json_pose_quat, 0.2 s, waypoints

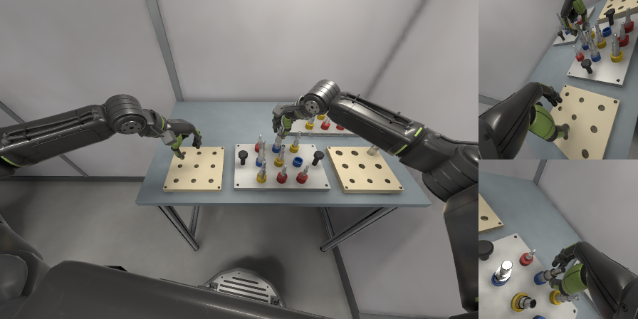R 598 -46 118, 0 0 -100, 87 49 0, 21, tips 15 28 125, 25 65 126, 6 63 125, -10 43 56, -22 41 51. L 448 245 126, 0 -1 -100, -90 43 -1, 46, tips 15 -16 124, 23 -78 126, 7 -77 125, -10 -41 66, -21 -39 59. Base. Camera 99 15 550, 62 11 -77, 18 -98 0
{"right": {"position": [0.598, -0.046, 0.118], "rotation": [0.001, 0.503, 0.864, 0.000], "gripper": 0.021, "thumb": [0.015, 0.028, 0.125], "index": [0.025, 0.065, 0.126], "middle": [0.006, 0.063, 0.125], "ring": [-0.010, 0.043, 0.056], "little": [-0.022, 0.041, 0.051]}, "left": {"position": [0.448, 0.245, 0.126], "rotation": [0.000, 0.534, -0.845, 0.005], "gripper": 0.046, "thumb": [0.015, -0.016, 0.124], "index": [0.023, -0.078, 0.126], "middle": [0.007, -0.077, 0.125], "ring": [-0.010, -0.041, 0.066], "little": [-0.021, -0.039, 0.059]}, "base": [0.000, 0.000, 0.000]}

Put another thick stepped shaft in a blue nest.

{"right": {"position": [0.598, -0.047, 0.149], "gripper": 0.033, "thumb": [0.015, 0.023, 0.124], "index": [0.024, 0.070, 0.125], "middle": [0.006, 0.070, 0.125], "ring": [-0.010, 0.041, 0.062], "little": [-0.022, 0.039, 0.056]}, "left": {"position": [0.448, 0.245, 0.127], "thumb": [0.015, -0.016, 0.125], "index": [0.023, -0.078, 0.125], "middle": [0.007, -0.078, 0.125]}}
